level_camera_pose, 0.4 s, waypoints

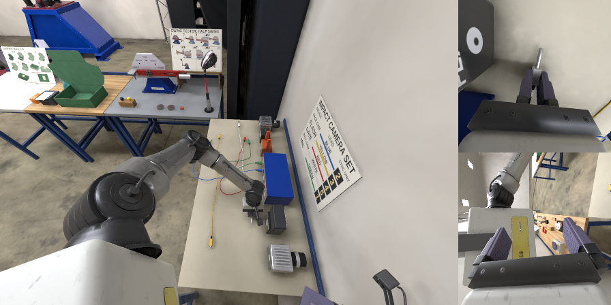R 141 390 -32, -84 19 51, 31 94 16, 94. L 110 840 281, -1 98 -21, -100 0 2, 13. Base. Head 69 52. Camera 1664, 0 78 62, 100 0 0
R535597242416519551531594516094 L528710320499598479400500502013 B500500500 E500500

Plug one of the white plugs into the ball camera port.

L526699316505598480403500477000 E499500
